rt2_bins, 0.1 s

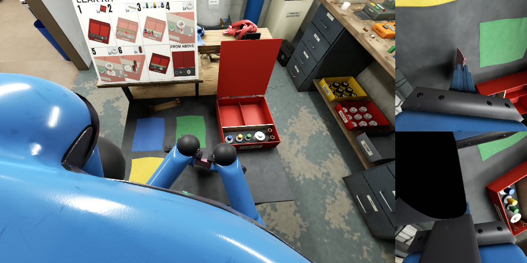R 341 57 120, 17 9 -98, 97 16 19, 3. L 320 169 119, 18 7 -98, 97 16 18, 3. Base. Head 26 60. Camera 89 29 825, 45 22 -87, 44 -90 0

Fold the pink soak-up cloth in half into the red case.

0 130 127 130 129 126 122 244 133 127 130 129 126 122 246 128 128 128 128 128
